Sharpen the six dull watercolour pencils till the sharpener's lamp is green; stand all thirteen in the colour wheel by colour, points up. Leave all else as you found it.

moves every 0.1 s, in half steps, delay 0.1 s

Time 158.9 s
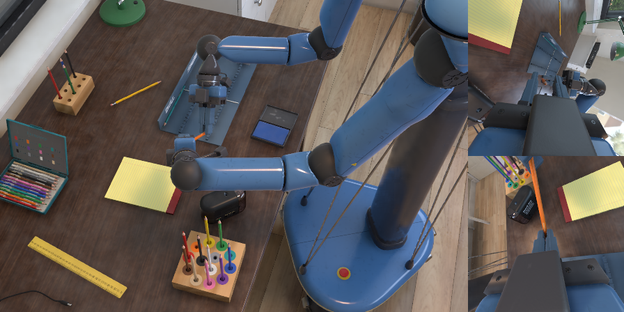C555 R475808481492570429408522532006e559769529 L462792461487559580501420559019e549759420

hold
hold
R500500500500500500514
R500500500500500500511
hold
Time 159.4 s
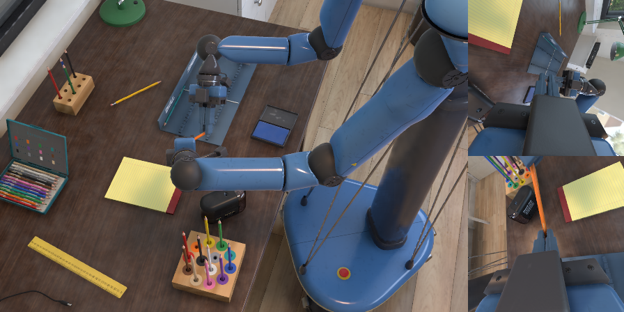C555 R475808481492570429408522532006e559769529 L462792461487559580501420559006e549759420

hold
R501498502 L500498500
R502490510 L496494495
R502484523499502498500 L493490488
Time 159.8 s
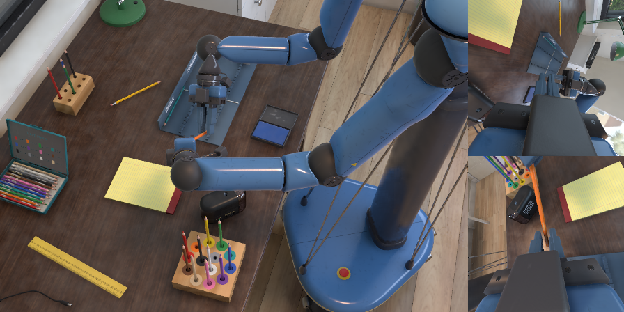C555 R475808482492570429408522532017e559769529 L462791461487559580501420559006e549759420

R502488552504510494500 L492488477491496503500
R504494581511522490500 L492484467481490507500
R508506604516534486500 L492478456472484510500
R511514615518542480500 L491472448466478512500
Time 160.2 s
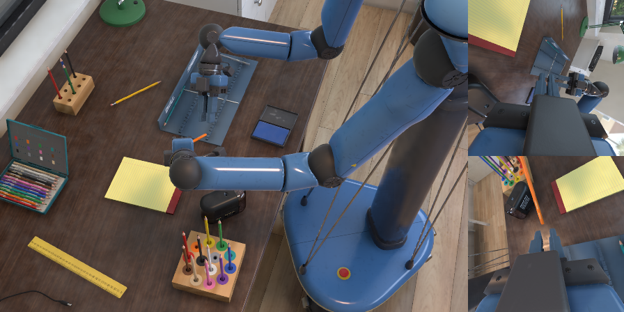C555 R476806495488574434413525543017e563770531 L460789455481566573500426567006e551760420

R515514620520546478500 L492478437464472513500
R518512619520548478500 L490486427464468513500
R520516618520552480500 L493500417462466514500
R518518617520554480500 L500508413460468513500
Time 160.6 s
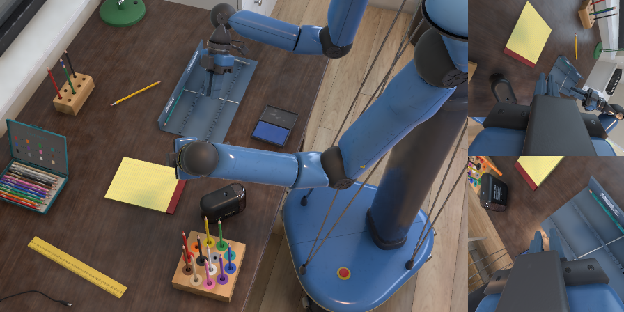C555 R480810525479586453443528577017e568770531 L458785438458580542488449585006e558763420

R519524615520554480500 L511512413459470511500
R519528615519554482500 L521512418458472507500
R524532617520554484500 L536512431456478503500
R532536620520554486500 L549512448457482499500
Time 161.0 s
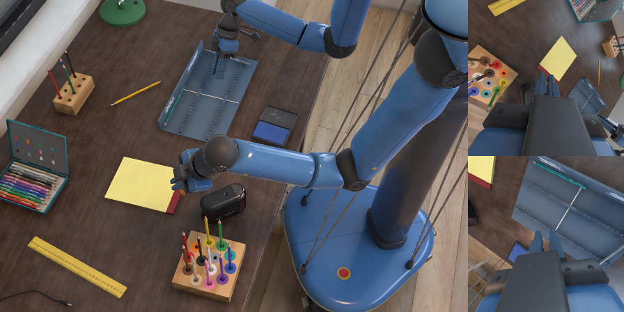C555 R484816550477594475483522596017e570770532 L462787420448585507472476593006e567767422

R539540618521554488500 L554514467464488494500
R545540609521552488500 L550512486471494491500
R546538596521546488500 L537510497482496492500
R541536581518536491500 L522506502490498495500
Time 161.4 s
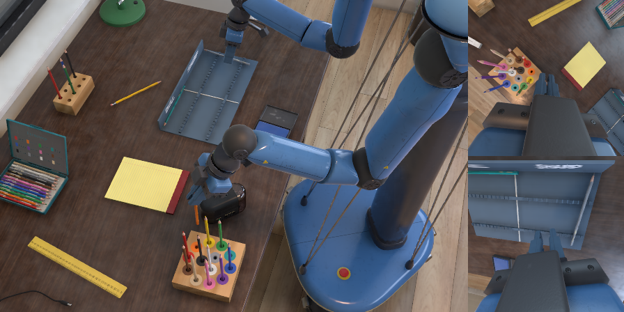C555 R492823571479598494518509598017e572770531 L472789416451586486466496594006e575768424

R527526556512524493500 L511504502
R517514534509516495500 L503500501499500498500
R508506516506508498500
hold
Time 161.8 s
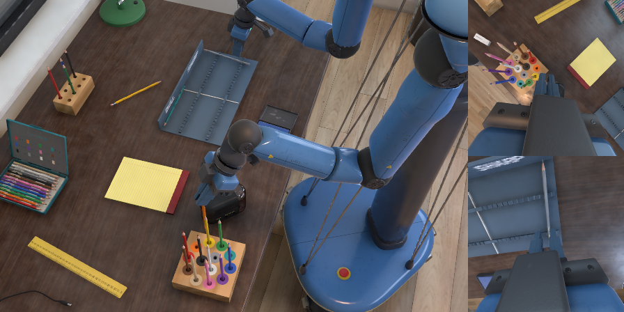C555 R498828582483598505534501594017e572770531 L474790416453587483465500594006e576769424

hold
hold
hold
R493504505500502500500 L494500489
R486510507500504500500 L487502475
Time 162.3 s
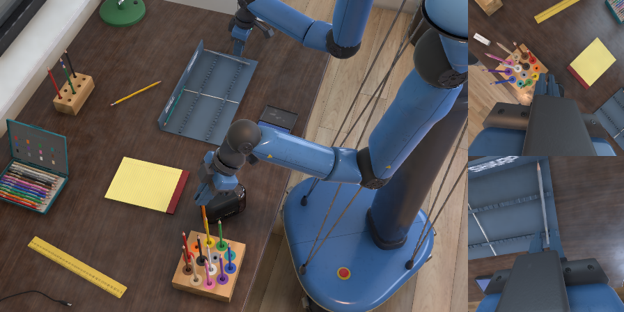C555 R498828582483598506534500594017e572770532 L474790416453587483466500594006e575769424

R479522508500506500500 L477504461
R481534507500506500500 L473510455
R489536504 L478514463
R496532501 L488518479
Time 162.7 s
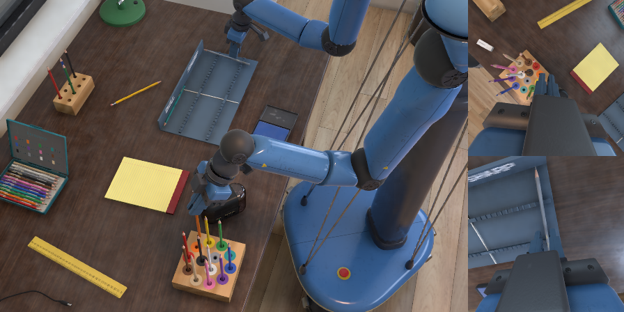C555 R494835584484598506538500592017e568770534 L468792407453587483466500594006e571768422

R501524502 L497520491
R503518501 L499520498
L503520501
R500502500 L501522502
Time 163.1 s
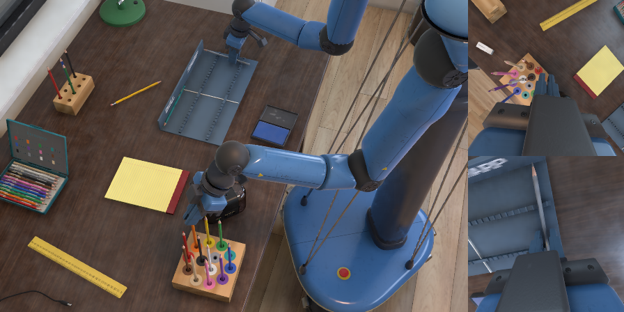C555 R494839584484598506538500592017e568770534 L468796405453587483466500594006e572768422

L500528500
L498534501
L500534500
L500526500
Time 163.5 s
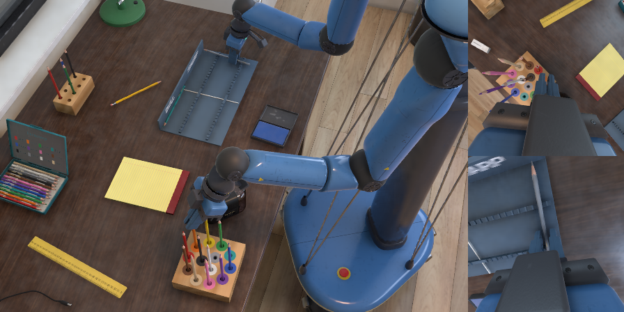C555 R494839584484598507538500592017e568770534 L467803406453587483465500594006e573768422

L500514500
hold
R500500500500500500483
hold
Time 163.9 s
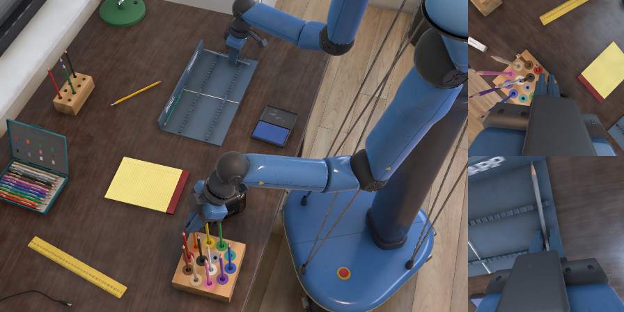C555 R494839584484598507538500593017e568770534 L467805406453586483465500594006e574768422

hold
hold
hold
hold
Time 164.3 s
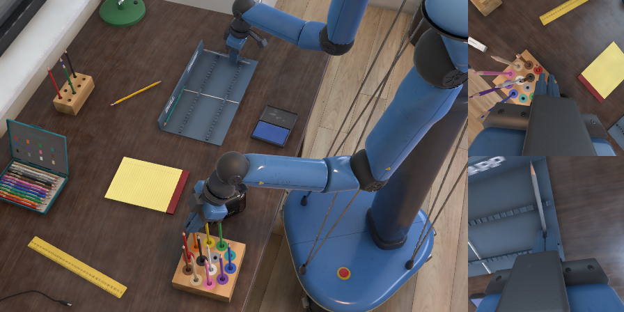C555 R494839584484598507538500592006e568770534 L467805406453586483465500594006e574768422

hold
hold
L500502500500500500514
L500502500500500500509
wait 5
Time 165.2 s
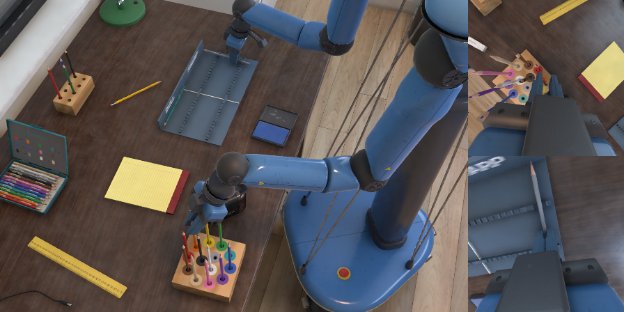C555 R494839584484598507538500592006e568770534 L467806406453587483465500594015e574768422

hold
R502492499 L503496501
R504478499 L505490502
R506454493 L510480503
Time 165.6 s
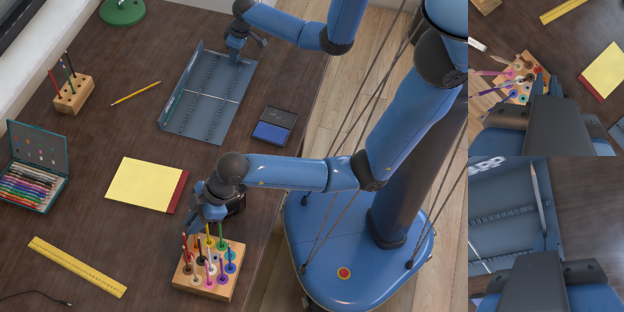C555 R494838584484598507538500593006e568770534 L468805406453586483465500594015e574768422

R510428488500498500500 L519466506
R499418468495486504500 L521456516504502499517
R475422437488468507500 L516452532508506499500
R458434409484454510500 L505454554517512500500
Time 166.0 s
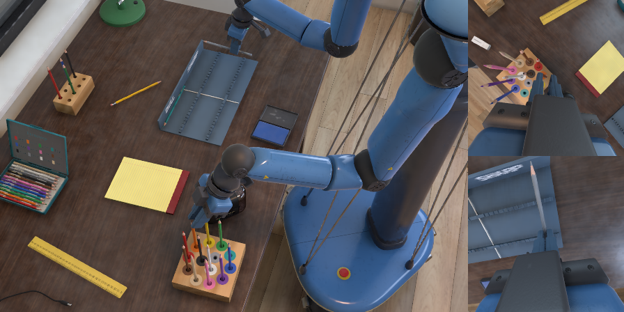C555 R493821576480598501527504596006e571770532 L472796410453587486468497595015e575769423

R453448396481446513500 L494462575525518499500
R457460388480442516500 L486468588532522499500
R462466384480440516500 L486472590535526498500
R466472380479440518500 L488476590537526495500
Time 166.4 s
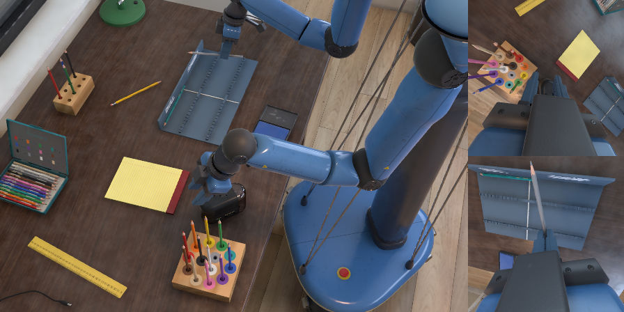C555 R485812556474595482490516598006e570770532 L470789425453588509480479596032e571768423

R474478377477442519500 L491484586540526492500
R479484373477442519500 L493490586541524491500
R481488373478442521500 L494496583543522489500
R485490371476444522500 L496502582542520487500
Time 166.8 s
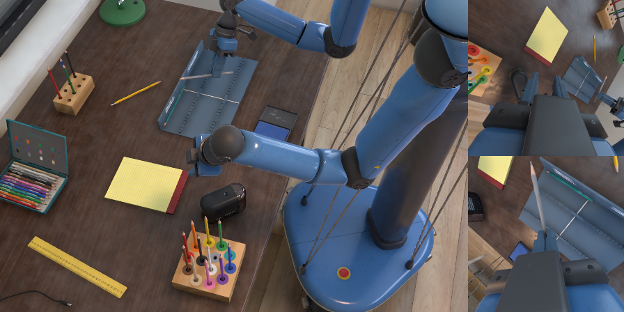C555 R479807529476587457447525581006e568770531 L469786445463583542495453588032e564766422

R491492371473444520500 L495504585541520485500
R494490381475446520500 L495506585539520485500
R496488397479452518500 L497506580536516487500
R499488422484462514500 L498508571528512490500
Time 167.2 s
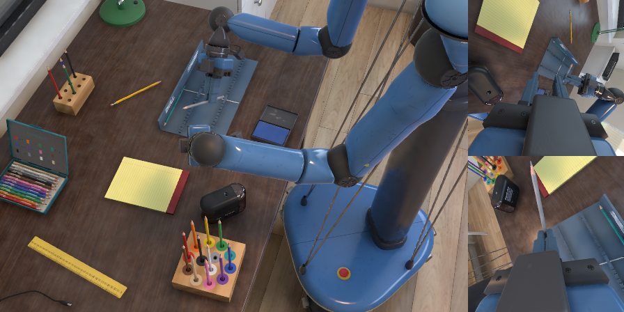C555 R477805502486574435416526548006e563770531 L468787463480569569501430571032e557763423

R498492448489474510500 L499508560521508492500
R498496471494486507500 L499512549513504495500
R500498489 L497520539508502497500
L497520531
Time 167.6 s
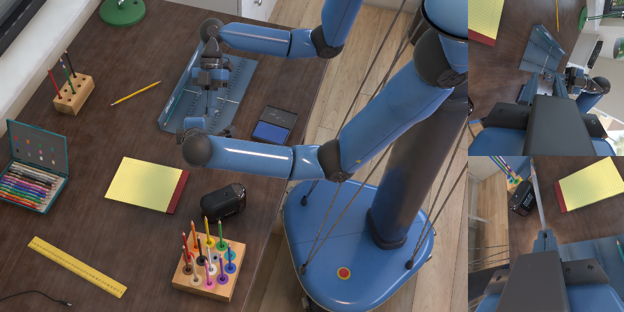C555 R477804492493569428408523531006e561769531 L468789475487560579500421561032e554762426

L497514520
L497508510
hold
hold
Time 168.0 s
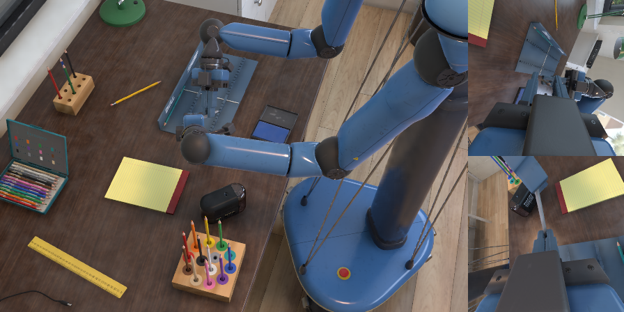C555 R477804492492569428408523531006e561769531 L467792479488560579500420560032e554761426

hold
hold
hold
L500500500500500500468
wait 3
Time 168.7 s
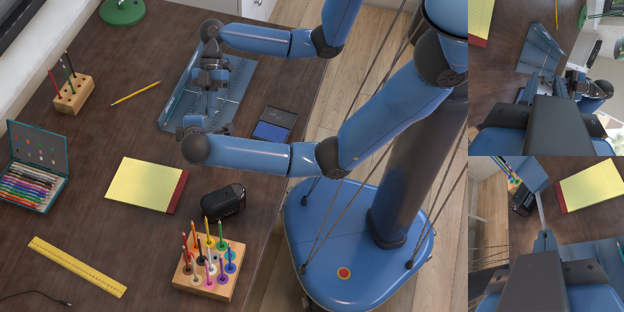C555 R477804492492569428408523531006e561769531 L467792479487560579500420560029e554761426

hold
hold
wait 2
R500498500498500501515
R500498500498500501511
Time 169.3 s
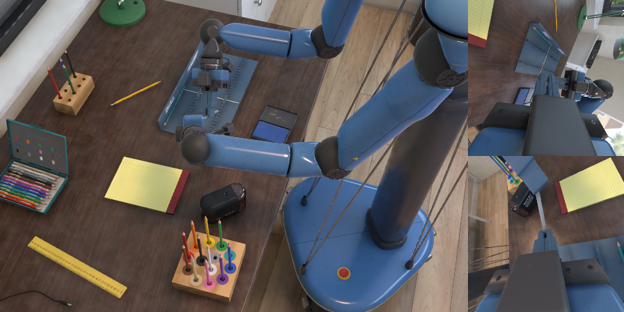C555 R477804492492569428408523532005e561769531 L467792479487559580500420560006e554761426

hold
hold
hold
hold
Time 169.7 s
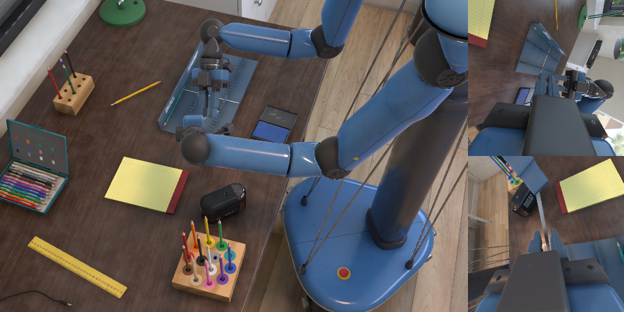C555 R477804492492569428408523531016e561769531 L467792479487560579500420560006e554761426

R501496504 L499496496
R500488513 L494490485498500501500
R501480519 L491492465494494500500
R501478521500498500500 L487500443487486500500
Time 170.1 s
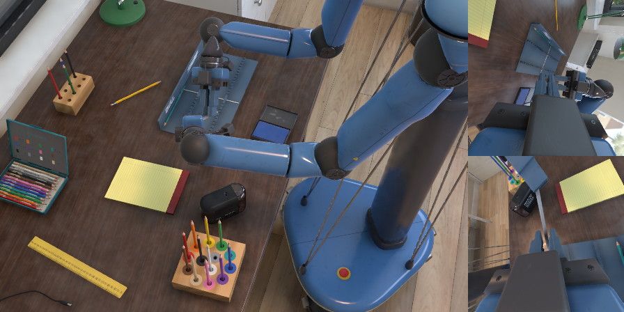C555 R477802494492569428408523532016e561769531 L466791477487561578500421561006e553761426

R501482515 L493508417479478501500
L501508393472470500500
L513500380467462497500
L526482380464460494500
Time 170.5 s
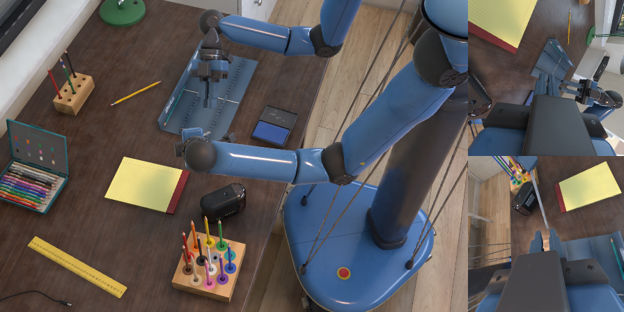C555 R477799497493568427408523531016e560769531 L465792457473573563487432573006e561764422

L545466390462458490500
L560454403464454488500
L568454413465452487500
L572462418465450485500
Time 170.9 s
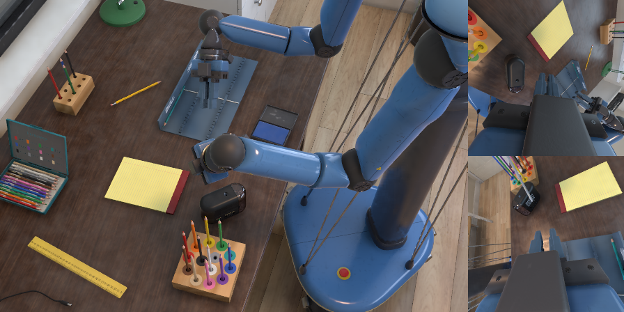C555 R477799497493569428408523531016e560769531 L475785433463588530457455579006e570767422

L567482416460450489500
L554508410455454493500
L540526406452464496500
L529536410452476498500
